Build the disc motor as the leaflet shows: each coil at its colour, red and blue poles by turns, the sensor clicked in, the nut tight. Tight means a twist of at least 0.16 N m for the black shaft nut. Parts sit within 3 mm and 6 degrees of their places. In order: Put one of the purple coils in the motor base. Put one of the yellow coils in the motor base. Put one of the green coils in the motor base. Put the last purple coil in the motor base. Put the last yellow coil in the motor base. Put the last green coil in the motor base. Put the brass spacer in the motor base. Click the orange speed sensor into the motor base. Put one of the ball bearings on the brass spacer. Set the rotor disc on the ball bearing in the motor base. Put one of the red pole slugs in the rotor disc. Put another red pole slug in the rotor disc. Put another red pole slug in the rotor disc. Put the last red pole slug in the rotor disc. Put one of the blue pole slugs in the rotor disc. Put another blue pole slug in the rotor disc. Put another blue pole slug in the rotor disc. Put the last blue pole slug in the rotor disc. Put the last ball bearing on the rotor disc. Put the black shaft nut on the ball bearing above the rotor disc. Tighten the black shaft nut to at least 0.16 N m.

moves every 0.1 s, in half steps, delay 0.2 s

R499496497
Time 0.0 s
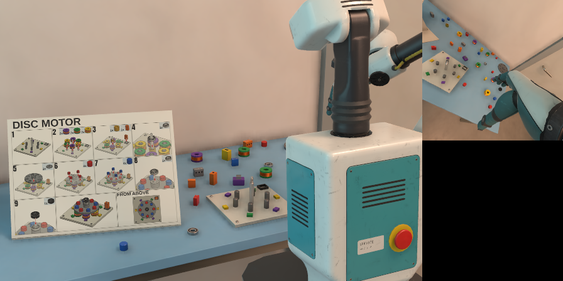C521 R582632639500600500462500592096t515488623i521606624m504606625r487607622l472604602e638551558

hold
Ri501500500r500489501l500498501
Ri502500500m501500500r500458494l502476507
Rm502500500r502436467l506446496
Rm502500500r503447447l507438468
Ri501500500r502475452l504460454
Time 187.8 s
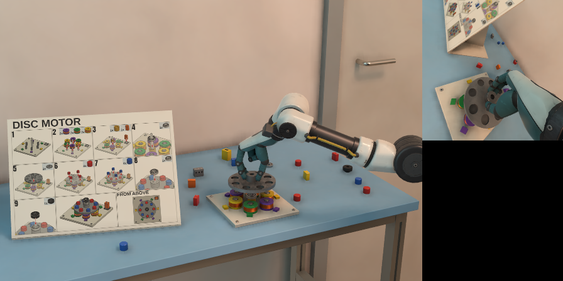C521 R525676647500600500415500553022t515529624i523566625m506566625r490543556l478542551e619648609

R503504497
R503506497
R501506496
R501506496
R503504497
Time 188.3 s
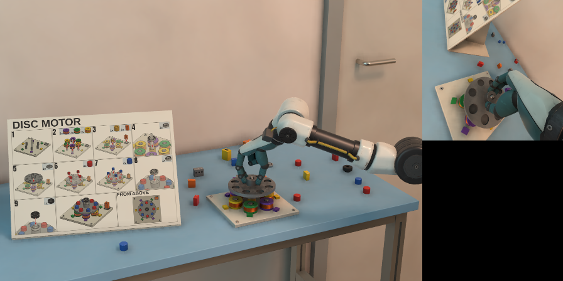C521 R525679647500600500415500553022t515529624i523566625m506566625r490543556l478542551e619649609

R503506497
R503506497
R503506497
R501506496
R501506496
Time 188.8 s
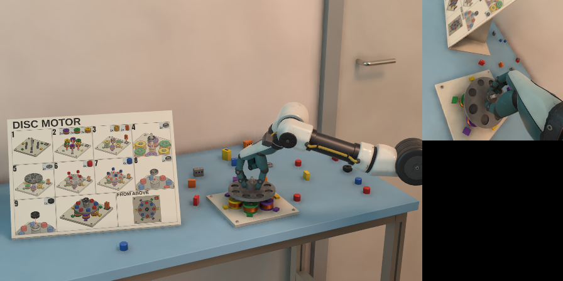C521 R525682647500600500415500553022t515529624i523566625m506566625r490543556l478542551e620650609

R503504497
hold
hold
Rt501513496i499493498m500493497
R501498496t500499500i500499500m500499500
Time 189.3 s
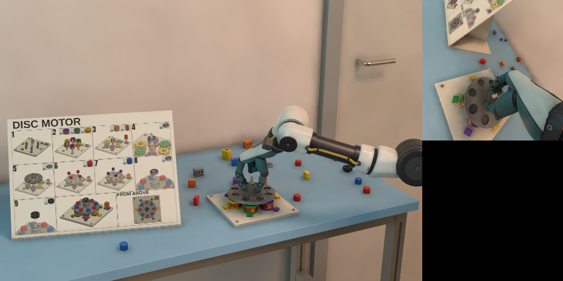C521 R525684647500600500415500553023t515529624i523566625m506566625r490543556l478542551e620651609

Rt500498500i500502500m500502500
Rt500496500i500504500m500504500
hold
R503498497
Ri500499500
Ri500499500m500499500
hold
R501494499
hold
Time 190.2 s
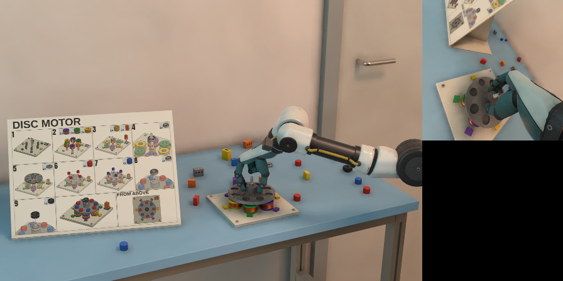C521 R525684647500600500415500553030t515525624i523569625m506570625r490543556l478542551e620651609

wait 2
R501486499
R501476499
R501468499
R503470497t500499500i500501500r500498503l500499504
R503464497r500499503l500499503
R504462498m500501500r500498507l501498506
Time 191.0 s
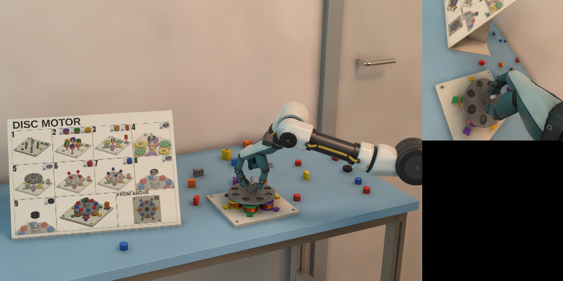C521 R525681647500600500415500553030t515525624i523569625m506570625r490543556l478542551e620650609

R506456500r500500504l501499503
R514456503r500500504
R530458506r500500502l500500502
R548466510500498500500r500500502
R563488516500494500500r500500502
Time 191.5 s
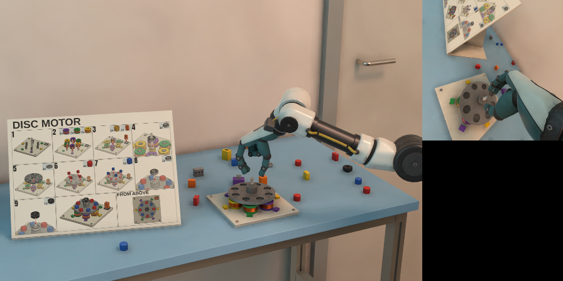C521 R526671647500600500415500553032t515524624i523570625m506571625r490541563l479540556e619648610

R570512520500492500500l500500502
R578532522500492500500r500499501
R581540522499492499500r500499501l501500501
R578542519499494499500
R564536517500494500500
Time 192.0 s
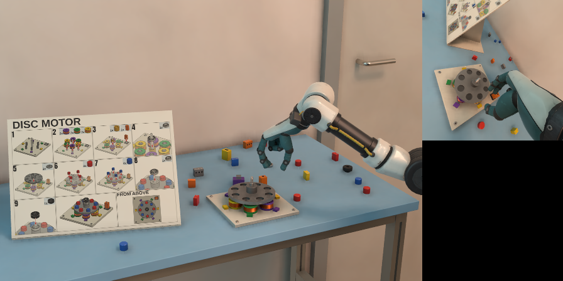C521 R543671652499600500413499549032t515524624i523570625m506571625r490541565l478539559e629660614

R543532510
R521526504
R507516498
hold
R501496499
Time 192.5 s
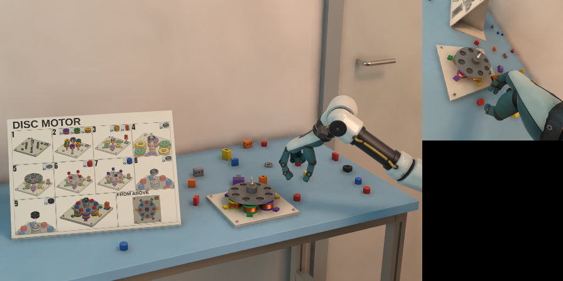C521 R557681656499600500411499545032t515524624i523570625m506571625r490540566l479539559e644670619

hold
hold
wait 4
R501512499
R500528500
R500538500501500499500
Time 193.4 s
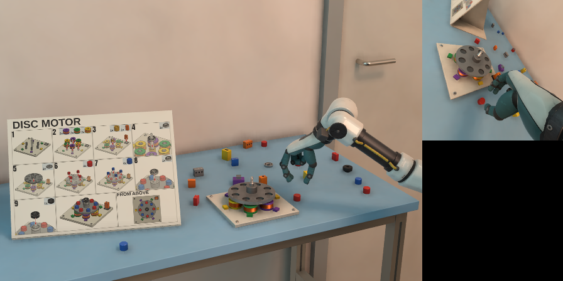C521 R557682656499600500411500545032t515524624i523570625m506571625r490540566l479539559e644670619

R500538497
R500534497
R501526499
R501514499
hold
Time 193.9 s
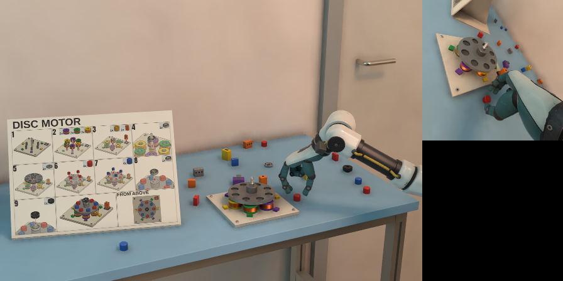C521 R557692657500600500411500545032t515524624i523570625m506571625r490540566l479539559e647672618

hold
Rt500505500i500495500m500495500
Rt500511500i500489500m500489500
Ri500489500m500488500
Rt501500500i500499500m500499500
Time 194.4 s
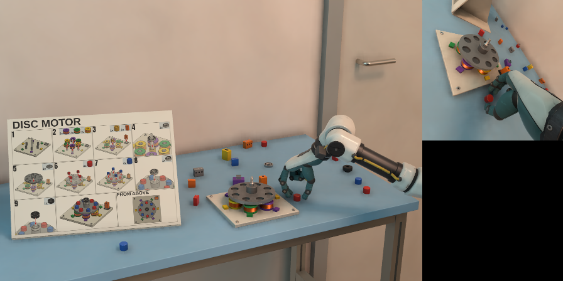C521 R557694657500600500411500545027t515526624i523568625m506568625r490540566l479539559e648673618

Rt501504499i500499499m500499499r500500499l500500499
Rt501510497i499497498m500498498r500500497l500500497
Rt501513497i499493499m500494498
Ri499494498r500500497
Ri499493498r500500497l501501498
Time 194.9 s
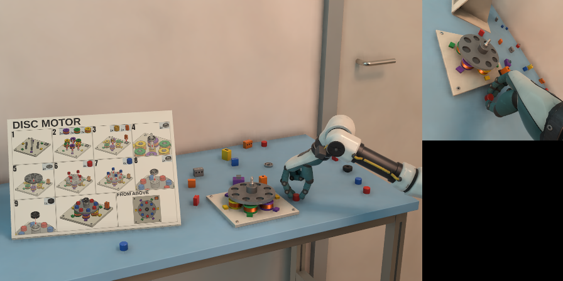C521 R557694657500600500411500545014t515533624i524562625m506562625r490540564l479540558e648673618

Ri499493498m500494498l501501498
Rr500500497l501501498
R501494499m500495498r500501497l500500498
R501480499
R500462497r500501497l500500498
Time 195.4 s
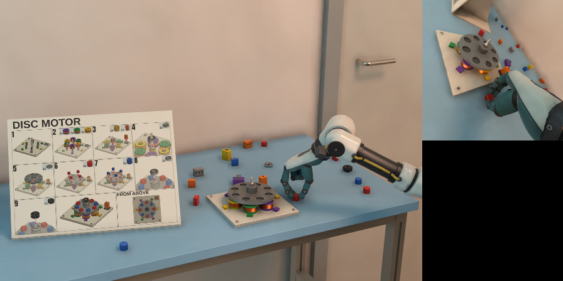C521 R557694657500600500411500545013t515533624i524561625m506561625r490540560l479541554e648673618

R496446496
R489438495
R473436491r500501499l500501499
R454442487
R442464483501498501500
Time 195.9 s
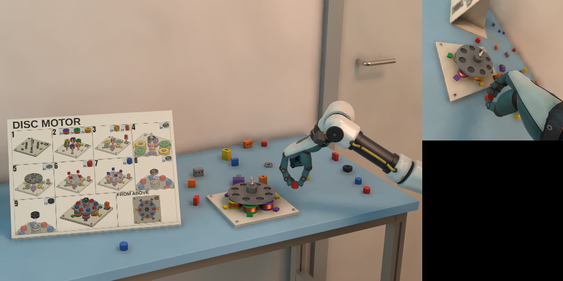C521 R555682656500600500411500545013t515533624i524561625m506561625r490541557l479541552e643670618

R442490483r499501499
R446504484500500503500
R456504488
R470512491
R484518493503500503500
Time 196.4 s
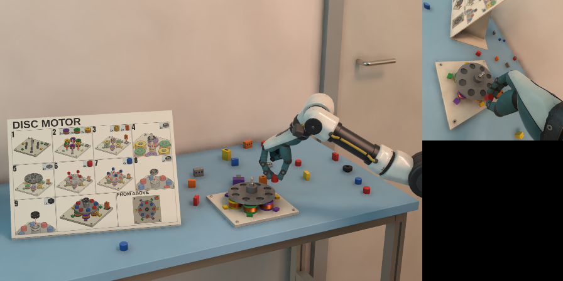C521 R540678653499600500410499545013t515533624i524561625m506561625r490543556l478542551e631661615

R496512496
hold
hold
hold
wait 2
R500498497
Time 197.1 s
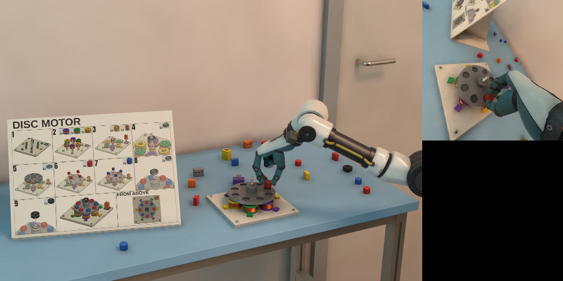C521 R536681652498600501411498545013t515533624i524561625m506561625r489543556l478542551e629660613

R500500497
R500502497
R501504499
R501506499t502511496
R501506499
hold
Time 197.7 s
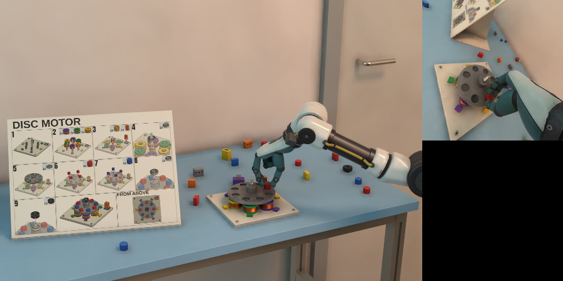C521 R536683652498600501411498545013t515533624i524561625m506561625r489543556l478542551e629660613

R501498499
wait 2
Rt501505499i500497499m500498499
Rt500500501i500499500m500499500
Rt500498500i500502500m500502500
Rt500498500i500503500m500503500
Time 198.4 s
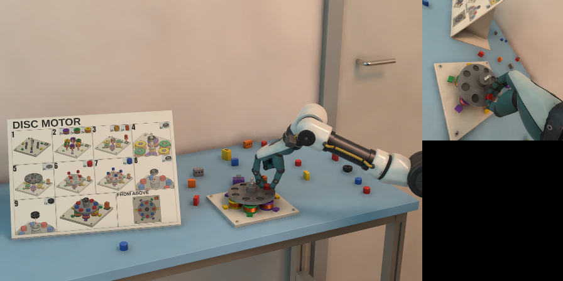C521 R536684652498600501411498545013t516533624i524561625m506561625r489543556l478542551e629660613

Rt500499499
hold
Ri500501500m500501500r500498502l500499502
Rt500499500r500498506l500499503
Rt500498501r500500505
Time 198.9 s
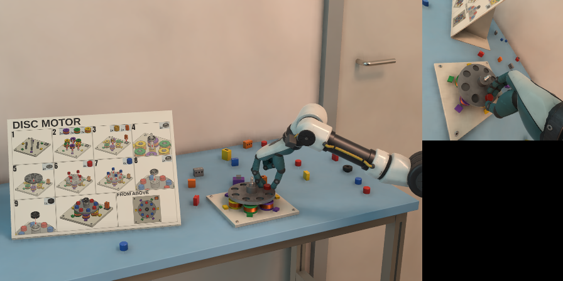C521 R536684652498600501411498545019t515531624i524564625m506564625r489543556l478542551e629660613

Rm500501501r500500503l501499505
Rr500500502l501499504
Rr500500502
Rr500500502l501499502
Rr500500502l500500502
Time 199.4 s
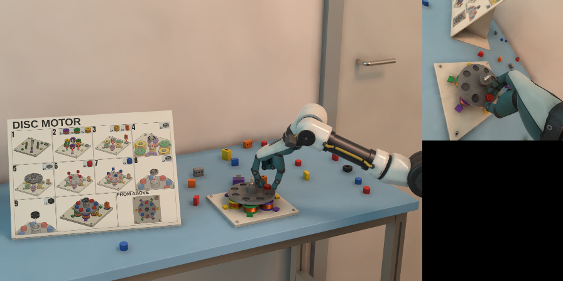C521 R536684652498600501411498545022t515529624i524565625m506565626r490541562l478540558e629660613

Rr500500502
R501488499l500500501
R504476501r500500501
R507468510t500495500i500506500m500505500r500499501
R512466522
R519474538
R525486552499500499500
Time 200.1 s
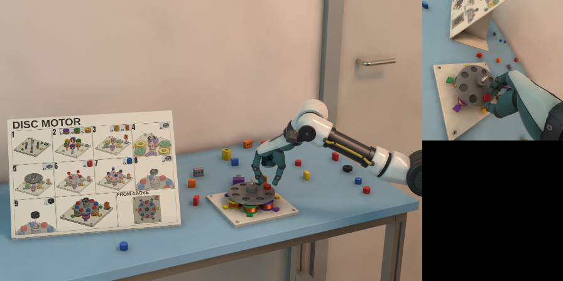C521 R537680653498600501411498545023t515528625i524566625m506566626r490541565l478539560e629660614

R528494560
R531496563
R533498564
R531498563
R533500570
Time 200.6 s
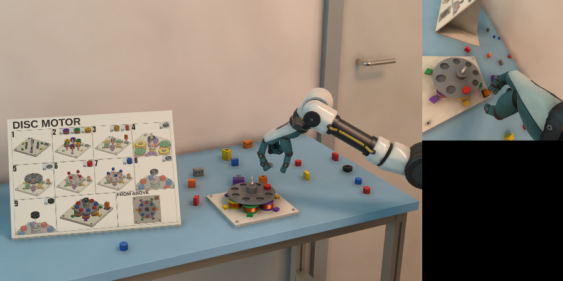C521 R543677668499600501411498545032t515524625i524571625m506570626r490540566l478539560e633659626

R539500581
R543498591499500499500
R545498595
R546498597
R546498597
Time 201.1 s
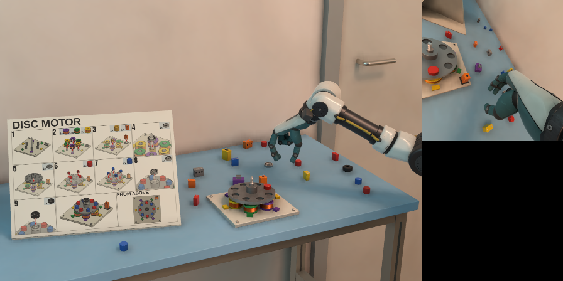C521 R552678689499600500410499544032t515524625i524571625m506570626r490540566l478539560e640657642

R543498591
R537498580
R530502559501500499500
R519512535
R509514514
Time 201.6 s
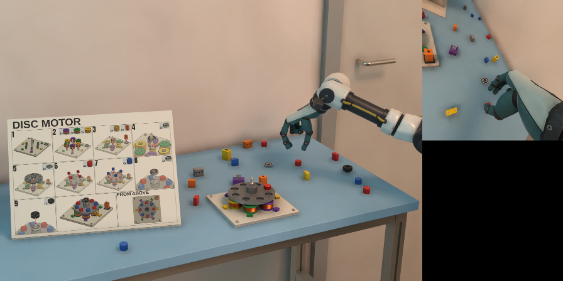C521 R563679714499600499410500544032t515524625i524571625m506570626r490540566l478539560e647649657

R504506504
hold
hold
hold
hold
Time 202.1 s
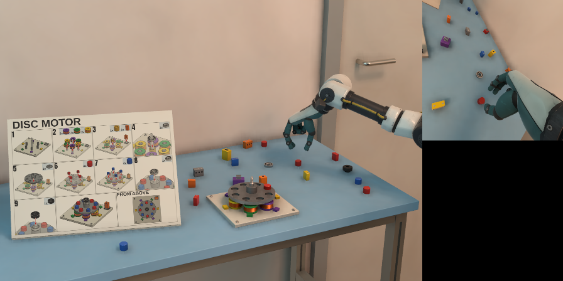C521 R566682720500600500410500544032t515524625i524571625m506570626r490540566l478539560e648647658

R501496496
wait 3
R500510497
R500528497
R498536496
R500536497
R500532497
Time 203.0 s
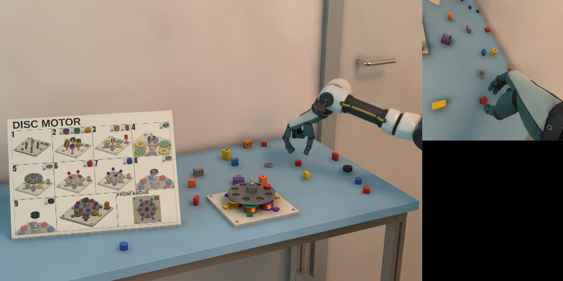C521 R566686719500600500410500544032t515524625i524571625m506570626r490540566l478539560e648648658

R503526497
R503512497
hold
hold
Rt500508500i500494500m500493500
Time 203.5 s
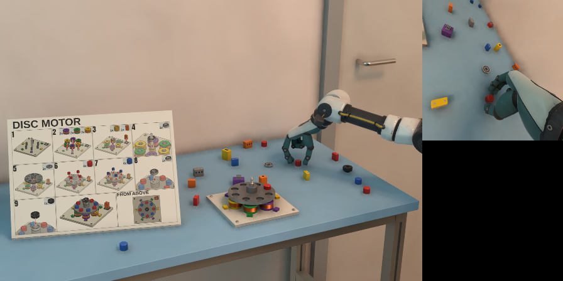C521 R565694719500600500410500544032t515524625i524571625m506570626r490540566l478539560e647650656

Rt500512500i500488500m500488500
Rt500509500i500488500
Rt500505499i499498500m500497499
Rt500509497i499499498m500497497r500500498l501500498
Rt501514495i499498498m500495496r500500497
Rt501512496i499496498l501500497
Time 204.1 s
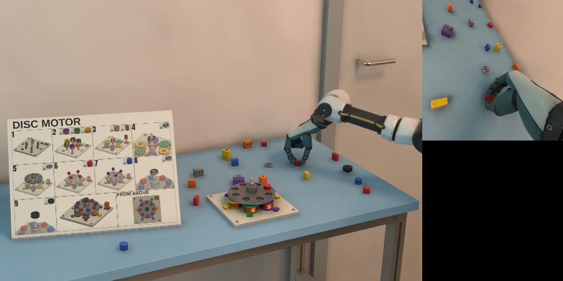C521 R565694719500600500410500544015t515532625i524561626m506562626r490540566l478539560e647649656

Rt500506498i500497499m500495498r500500497l501500497
Rr500500497
Rl501500498
Rr500501497l500500498
R501492496
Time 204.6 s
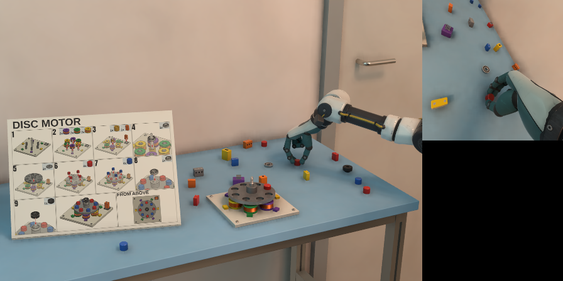C521 R565694719500600500410500544013t516534624i524561624m507562625r490540561l479539556e647650656

R500468494t499507498r500501497l500500498
R497438492
R485418475r500501498l500501498
R469416451
R453438430
